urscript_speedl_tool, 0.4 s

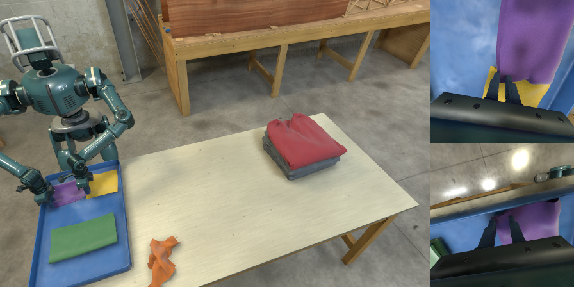R -808 1112 713, -1 100 3, -33 -3 94, 28. L -652 1099 781, -9 100 -3, -33 0 95, 14. Base. Camera 1938, 0 70 71, 100 0 0

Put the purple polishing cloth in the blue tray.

speedl(in_tool([0.000, 0.000, 0.010, 0.00, 0.00, 0.00]), a=5) # right
rq_move(191) # right
speedl(in_tool([0.001, 0.001, 0.009, 0.00, 0.00, 0.00]), a=5) # left
rq_move(224) # left
set_base([0.000, 0.000, 0.000])
